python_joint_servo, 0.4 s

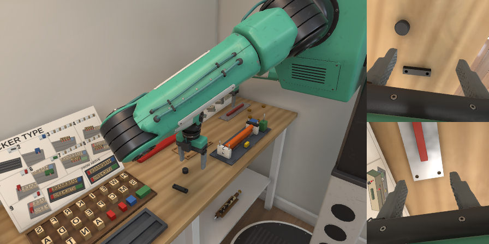R joints 21 30 -31 90 35 -95 117, 552 -284 92, 0 0 -100, -100 0 0, 62. L joints 44 54 -90 118 47 -71 -10, 371 236 91, 0 -1 -100, -99 -14 0, 86. Torso joints 852. Base. Camera -131 801 694, 60 -63 -49, -74 -67 -5
right.servo_j([0.367, 0.516, -0.533, 1.578, 0.618, -1.650, 2.037])
right.gripper.move(0.062)
left.servo_j([0.769, 0.941, -1.578, 2.062, 0.815, -1.241, -0.182])
left.gripper.move(0.086)
torso.move(0.852)
base.move(0.000, 0.000, 0.000)

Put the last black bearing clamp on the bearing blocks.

right.servo_j([0.368, 0.516, -0.533, 1.578, 0.618, -1.651, 2.037])
left.servo_j([0.742, 1.082, -1.572, 2.007, 0.850, -1.103, -0.313])
left.gripper.move(0.087)
